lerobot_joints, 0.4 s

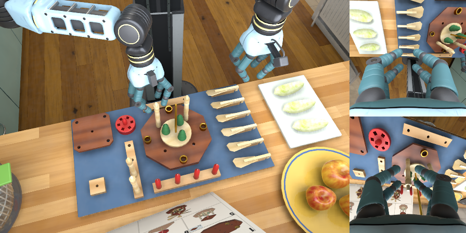R joints 87 29 -89 103 -103 82 140, 481 -33 139, 21 10 -97, -42 91 0, 27, tips 19 -22 131, 19 22 131, -19 22 131, -19 -22 131. L joints 109 51 -98 103 -77 94 -29, 470 212 230, 0 0 -100, 18 -98 1, 20, tips 19 18 131, 19 -18 131, -19 -17 131, -19 18 131. Torso joints 786. Base. Camera 886 -4 738, -51 4 -86, 8 100 0
{"right_j1.pos": 87.1, "right_j2.pos": 28.6, "right_j3.pos": -88.5, "right_j4.pos": 103.4, "right_j5.pos": -103.0, "right_j6.pos": 81.7, "right_j7.pos": 140.4, "right_grip.pos": 25, "right_thumb_x.pos": 18.8, "right_thumb_y.pos": -21.9, "right_thumb_z.pos": 131.0, "right_index_x.pos": 18.6, "right_index_y.pos": 21.7, "right_index_z.pos": 131.0, "right_middle_x.pos": -18.6, "right_middle_y.pos": 22.1, "right_middle_z.pos": 130.9, "right_ring_x.pos": -18.6, "right_ring_y.pos": -22.5, "right_ring_z.pos": 130.9, "left_j1.pos": 109.3, "left_j2.pos": 50.9, "left_j3.pos": -98.3, "left_j4.pos": 102.7, "left_j5.pos": -76.9, "left_j6.pos": 93.5, "left_j7.pos": -28.5, "left_grip.pos": 18, "left_thumb_x.pos": 18.6, "left_thumb_y.pos": 18.0, "left_thumb_z.pos": 131.0, "left_index_x.pos": 18.6, "left_index_y.pos": -17.9, "left_index_z.pos": 130.9, "left_middle_x.pos": -18.6, "left_middle_y.pos": -17.5, "left_middle_z.pos": 130.9, "left_ring_x.pos": -18.6, "left_ring_y.pos": 18.0, "left_ring_z.pos": 130.9, "t1.pos": 785.7, "forward.pos": 0.0, "left.pos": 0.0, "turn_left.pos": 0.0}

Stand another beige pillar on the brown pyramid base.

{"right_j1.pos": 89.1, "right_j2.pos": 29.6, "right_j3.pos": -86.6, "right_j4.pos": 104.6, "right_j5.pos": -100.5, "right_j6.pos": 84.1, "right_j7.pos": 140.2, "right_grip.pos": 25, "right_thumb_x.pos": 18.8, "right_thumb_y.pos": -22.0, "right_thumb_z.pos": 131.0, "right_index_x.pos": 18.6, "right_index_y.pos": 21.8, "right_index_z.pos": 130.9, "right_middle_x.pos": -18.6, "right_middle_y.pos": 22.8, "right_middle_z.pos": 130.9, "right_ring_x.pos": -18.6, "right_ring_y.pos": -23.0, "right_ring_z.pos": 130.9, "left_j1.pos": 109.3, "left_j2.pos": 51.0, "left_j3.pos": -98.3, "left_j4.pos": 102.7, "left_j5.pos": -76.9, "left_j6.pos": 93.5, "left_j7.pos": -28.5, "left_grip.pos": 18, "left_thumb_x.pos": 18.6, "left_thumb_y.pos": 18.4, "left_thumb_z.pos": 131.1, "left_index_x.pos": 18.6, "left_index_y.pos": -18.2, "left_index_z.pos": 131.0, "left_middle_x.pos": -18.6, "left_middle_y.pos": -17.8, "left_middle_z.pos": 131.0, "left_ring_x.pos": -18.6, "left_ring_y.pos": 18.4, "left_ring_z.pos": 131.0, "t1.pos": 785.7, "forward.pos": 0.0, "left.pos": 0.0, "turn_left.pos": 0.0}
